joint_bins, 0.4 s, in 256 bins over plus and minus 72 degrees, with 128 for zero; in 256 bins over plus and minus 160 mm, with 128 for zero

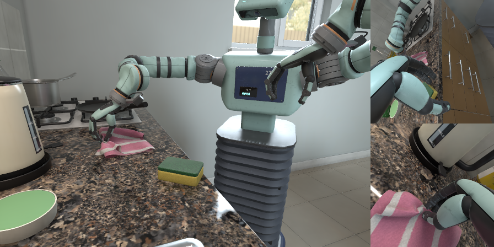R joints 70 77 -61 106 86 -104 125, 548 -372 35, -1 0 -100, 70 -71 -1, 1, tips 13 35 102, 18 48 104, 3 49 104. L joints 113 68 -88 98 -58 74 99, 468 102 192, 6 -5 -100, 23 97 -3, 45, tips 13 -11 105, 18 -69 105, 3 -68 106. Torso joints 221. Camera 1005 99 266, -87 -40 -28, -42 91 2

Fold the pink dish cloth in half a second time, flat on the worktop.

126 126 129 120 124 134 120 0 128 128 128 128 128 128 128 128 128 128 128 128 128 128 128 128 144 128 128 128 128 128 128 128 128 128 128
